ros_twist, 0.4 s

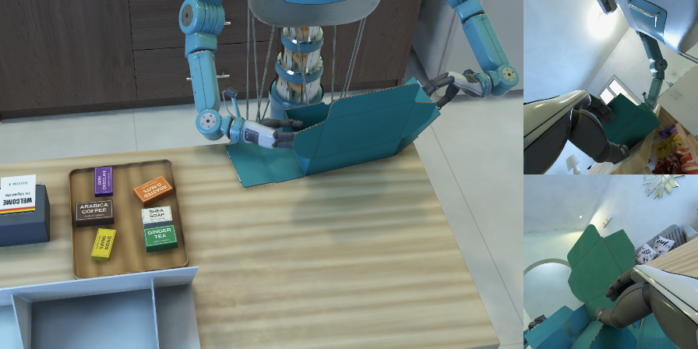R 487 -121 881, -15 98 -9, 96 17 23, 27, tips 21 31 124, 21 72 125, 7 73 125. L 410 239 863, 22 -82 -53, -13 52 -85, 52, tips 15 -13 125, 21 -80 126, 4 -80 125. Base. Camera 1846 -529 2222, -67 16 -73, 18 98 5

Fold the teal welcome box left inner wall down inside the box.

right_twist: {linear: {x: -0.002, y: 0.001, z: -0.008}, angular: {x: 0.02, y: -0.08, z: 0.00}}
right_gripper: {position: 0.011}
right_thumb: {thumb_x: 0.004, thumb_y: 0.039, thumb_z: -0.009}
right_index: {index_x: 0.000, index_y: -0.023, index_z: -0.006}
right_middle: {middle_x: 0.000, middle_y: -0.015, middle_z: -0.003}
left_twist: {linear: {x: 0.000, y: 0.000, z: 0.000}, angular: {x: 0.00, y: 0.00, z: 0.00}}
left_gripper: {position: 0.053}
left_thumb: {thumb_x: 0.000, thumb_y: 0.000, thumb_z: 0.000}
left_index: {index_x: 0.000, index_y: 0.000, index_z: 0.000}
left_middle: {middle_x: 0.000, middle_y: 0.000, middle_z: 0.000}
cmd_vel: {linear: {x: 0.000, y: 0.000}, angular: {z: 0.000}}
